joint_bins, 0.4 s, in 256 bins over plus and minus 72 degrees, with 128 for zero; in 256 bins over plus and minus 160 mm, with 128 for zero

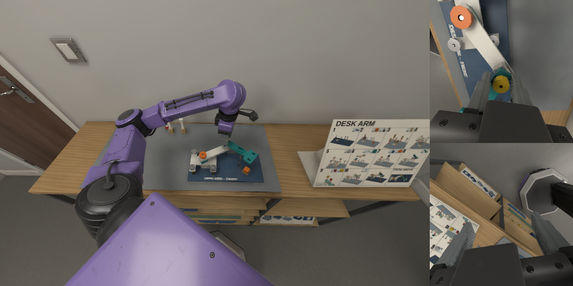R joints 160 73 46 116 68 131 -93, 391 -335 301, 0 0 -100, -99 10 0, 94. L joints 70 54 120 113 -44 -137 -146, 461 218 158, 0 0 -100, 96 29 0, 35. Torso joints 709. Base. Head 34 52. Camera 113 42 618, 52 34 -78, 56 -83 0

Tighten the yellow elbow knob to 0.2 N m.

128 128 128 128 128 128 128 255 141 132 113 128 124 143 198 95 128 128 128 128 128 128
